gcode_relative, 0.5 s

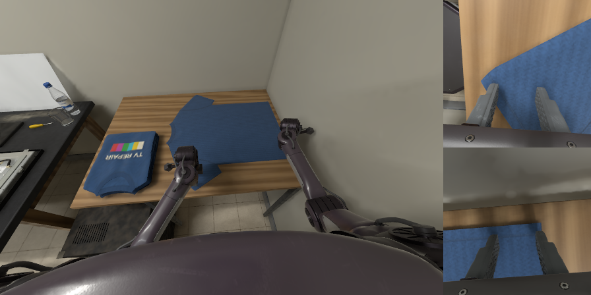R 548 -411 33, 0 -34 -94, -100 -1 0, 44. L 429 92 31, 0 0 -100, 100 -1 0, 44. Base. Head -5 54. Camera 128 -8 691, 58 -5 -81, -9 -100 0

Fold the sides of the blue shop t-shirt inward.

T1 G91 G1 X0.3 Y-0.5 Z-1.2 A0.0 B0.1 C-0.1 S43.7
T2 G91 G1 X0.1 Y-0.7 Z-0.9 A0.1 B0.0 C0.3 S44.4
